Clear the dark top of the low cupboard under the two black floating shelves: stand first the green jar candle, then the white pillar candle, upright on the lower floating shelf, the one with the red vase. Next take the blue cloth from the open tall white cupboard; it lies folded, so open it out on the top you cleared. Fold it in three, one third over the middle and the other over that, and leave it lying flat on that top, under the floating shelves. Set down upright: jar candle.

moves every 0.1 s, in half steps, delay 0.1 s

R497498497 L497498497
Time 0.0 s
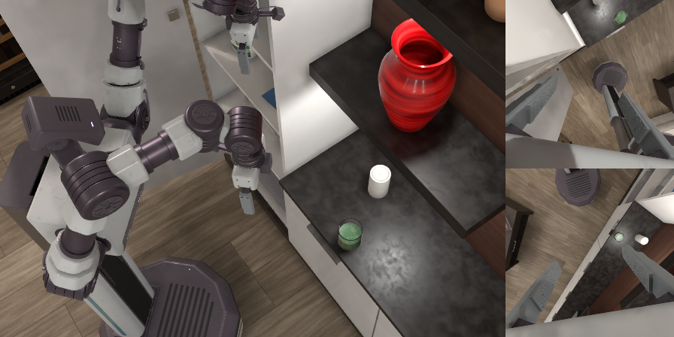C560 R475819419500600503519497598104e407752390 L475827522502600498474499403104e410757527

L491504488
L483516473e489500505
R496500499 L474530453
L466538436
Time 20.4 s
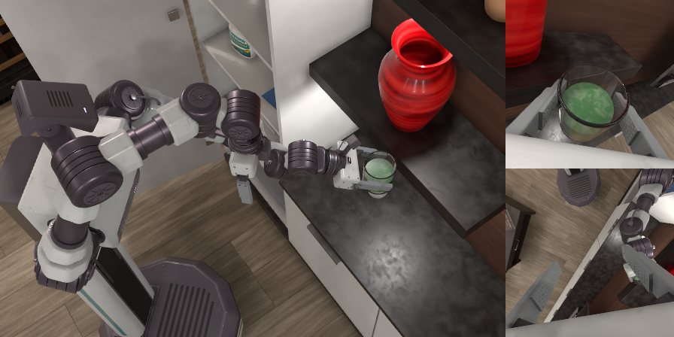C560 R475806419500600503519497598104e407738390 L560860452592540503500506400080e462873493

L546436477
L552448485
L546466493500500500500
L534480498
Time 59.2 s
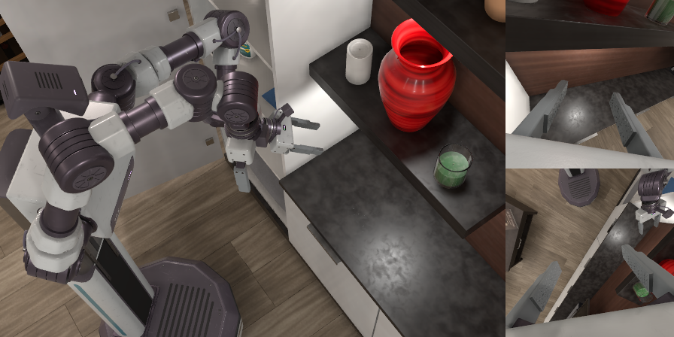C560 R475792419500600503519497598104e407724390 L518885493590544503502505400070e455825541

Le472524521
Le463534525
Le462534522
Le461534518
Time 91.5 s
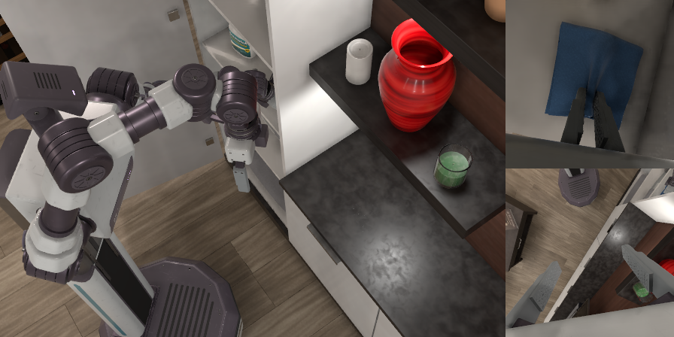C560 R475792419500600503519497598104e407725390 L491951571541586530557502418015e399881527

hold
hold
L497504497
hold
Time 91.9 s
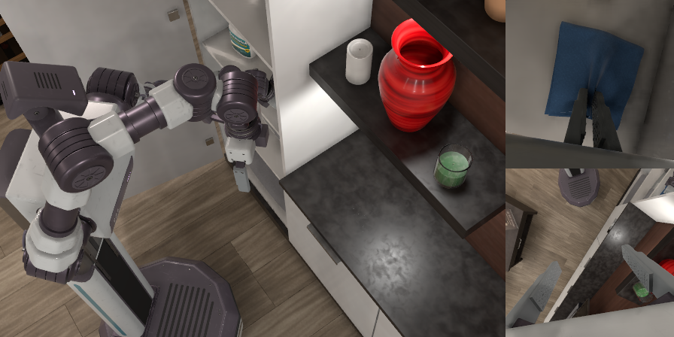C560 R475792419500600503519497598104e407725390 L491951571540587530557502418010e400881527

L498504499
L498504499500500500495
L498504499500500500495
L498504499500500500495
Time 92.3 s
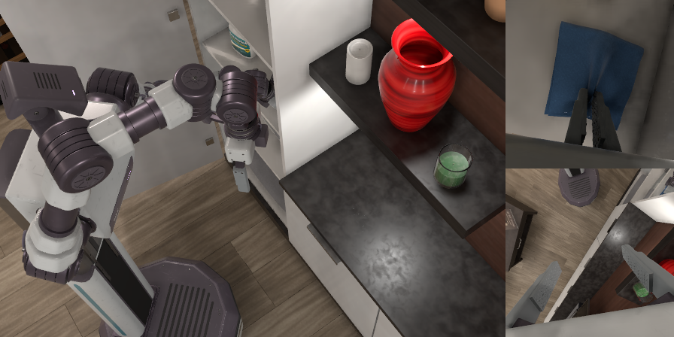C560 R475792419500600503519497598104e407725390 L491951571540587530557502418009e400881527

hold
hold
hold
L497504497
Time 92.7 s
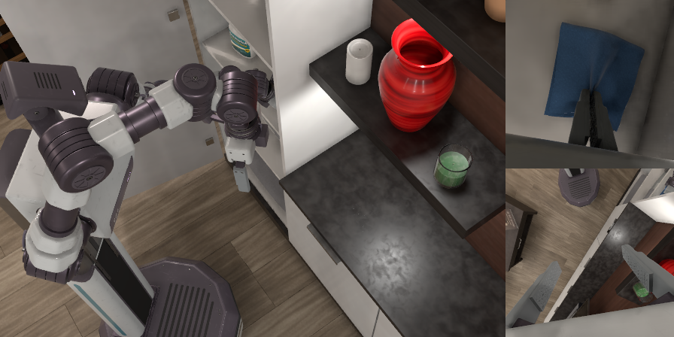C560 R475792419500600503519497598104e407725390 L491951571540587530557502418005e400881527

hold
hold
L498504499500500500490
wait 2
L498506499
hold
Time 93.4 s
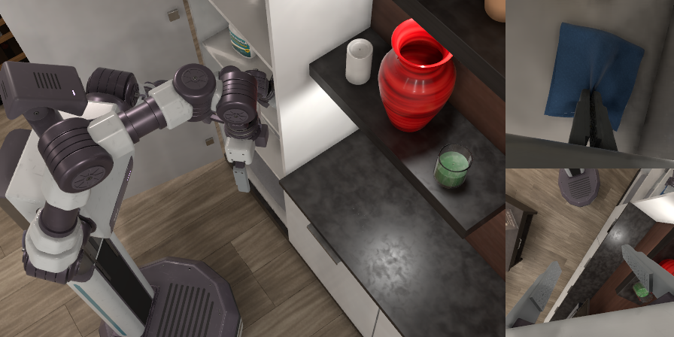C560 R475792419500600503519497598104e407725390 L491951571540587530557502418004e400881527

hold
hold
L493496496
L488484493
L483470488
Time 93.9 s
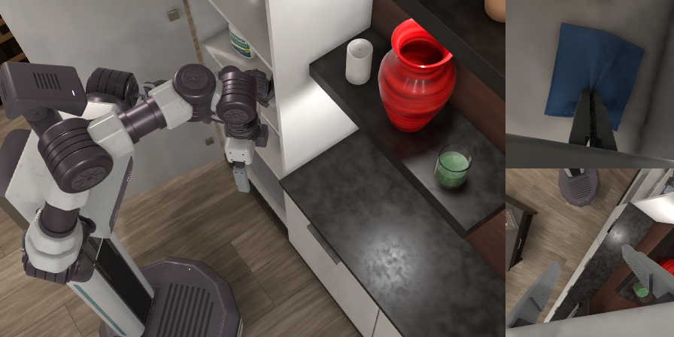C560 R475792419500600503519497598104e408725390 L490951571540587530557502418004e399882527

L478458485501502498500
L473456482505502495500
L471458482508500490500
L473460484509500487500
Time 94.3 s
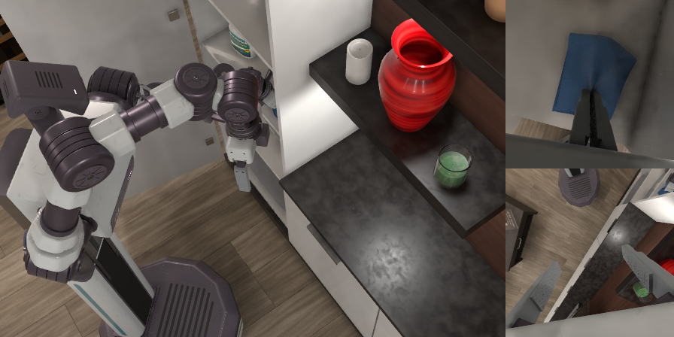C560 R475792419500600503519497598104e407724390 L486943568542585531557502418004e391883525

L474464486507500488500
L478472487506500490500
L486480491505500495500
L492490494503500497500
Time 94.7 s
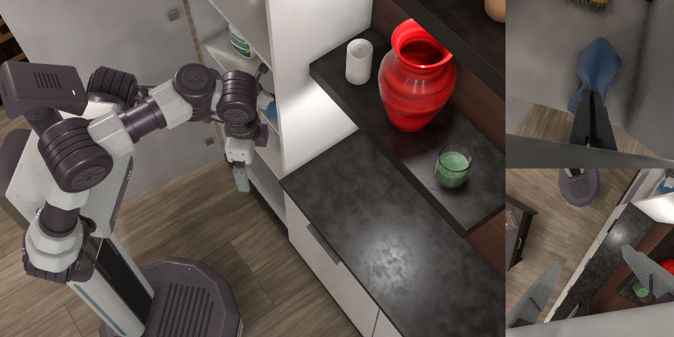C560 R475792419500600503519497598104e408725390 L482937566548580535557502418004e382883524

hold
hold
hold
hold
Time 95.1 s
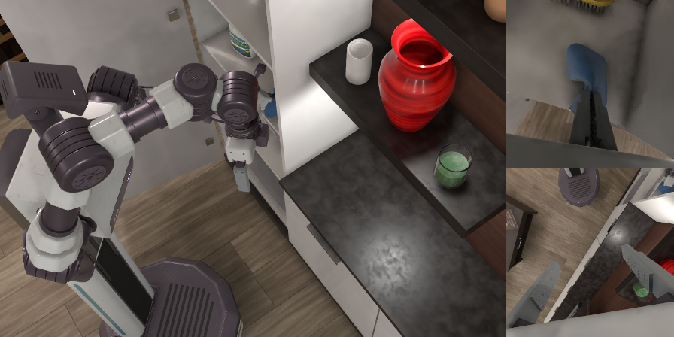C560 R475792419500600503519497598104e407725390 L481936566549580536557503418004e381883524

hold
hold
L480498486
L463496474
L445496462
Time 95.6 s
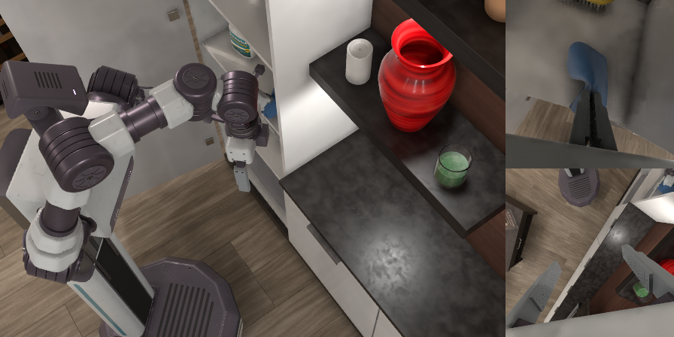C560 R475792419500600503519497598104e407725390 L479936564548580536557502418004e380883524

L435496454500500500500
L430498449499500502500
L430498447e433488479
L432498449
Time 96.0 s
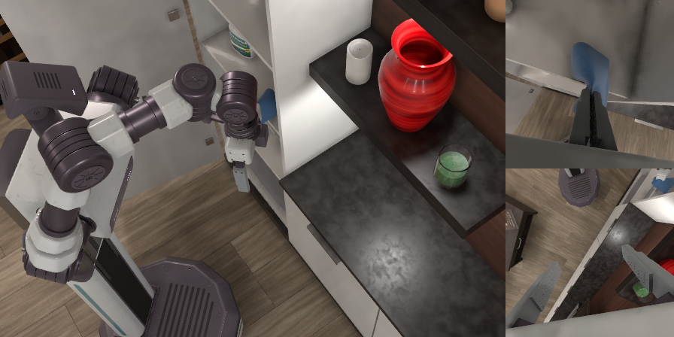C560 R475792419500600503519497598104e407725390 L467936555548580536557503418004e368882519

L436500448
L447502443499502502500
L460504436499504502500
L474508428497510505500
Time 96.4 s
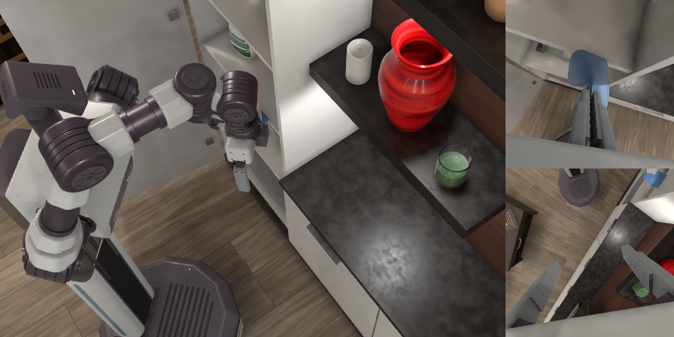C560 R475792419500600503519497598104e408725390 L454936543547581535556503417004e353879513

L485512423496514507500
L501510419496516507500
L515508418495518505500
L525506418497520505500
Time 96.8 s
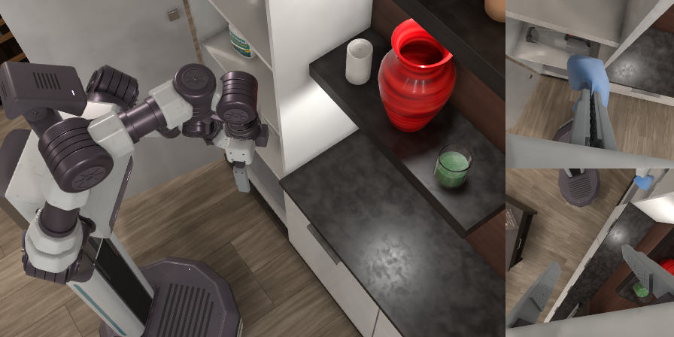C560 R475792419500600503519497598104e408725390 L454939527546584527547503412004e352880508

L532502420499522502500
L541498422500522500500
L544496426500524498500e545518506
L548494425500524500500
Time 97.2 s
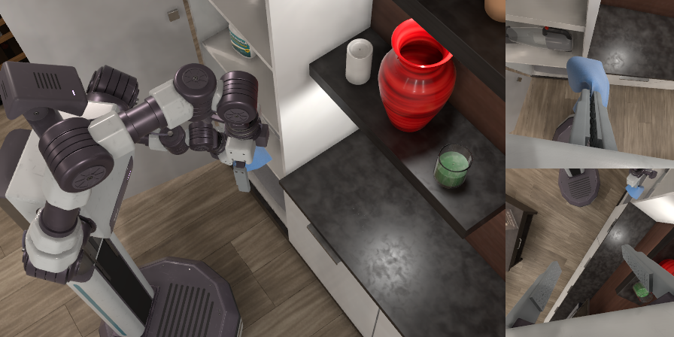C560 R475792419500600503519497598104e408725390 L462939512549585519533502406004e359884508

L548492425500524500500
L550490428500522500500
L555488437500522500500
L559484447500518500500
